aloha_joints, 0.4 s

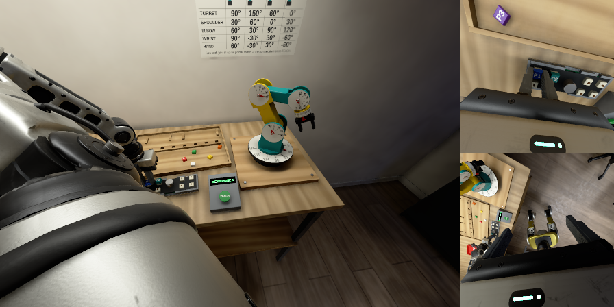R joints 156 -5 -140 46 -12 112 -146, 402 -41 536, 0 0 -100, 0 -100 0, 110. L joints 27 126 -86 126 93 -31 55, 126 495 42, 0 0 -100, 82 -57 0, 17. Torso joints 461. Base. Head 45 43. Camera 99 58 480, 52 52 -68, 71 -71 0
[0.474, 2.200, -1.493, 2.197, 1.621, -0.540, 0.956, 0.16, 2.723, -0.090, -2.446, 0.797, -0.214, 1.954, -2.547, 1.00, 0.461, 0.000, 0.000, 0.000, 0.784, 0.751]

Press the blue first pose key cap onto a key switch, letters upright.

[0.475, 2.202, -1.493, 2.197, 1.624, -0.542, 0.952, 0.29, 2.723, -0.090, -2.446, 0.797, -0.214, 1.954, -2.547, 1.00, 0.461, 0.000, 0.000, 0.000, 0.784, 0.751]
